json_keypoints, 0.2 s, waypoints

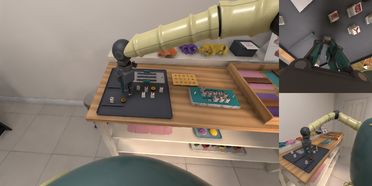R 529 265 878, 0 0 -100, -52 -86 0, 17. Camera 124 30 1354, 63 26 -73, 37 -93 0
{"arm": {"points": [529.6, 265.1, 998.2, 538.9, 280.6, 878.2, 519.7, 248.9, 878.3]}}

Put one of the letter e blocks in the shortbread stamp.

{"arm": {"points": [529.1, 264.9, 998.4, 536.4, 276.8, 878.4, 521.8, 252.6, 878.5]}}
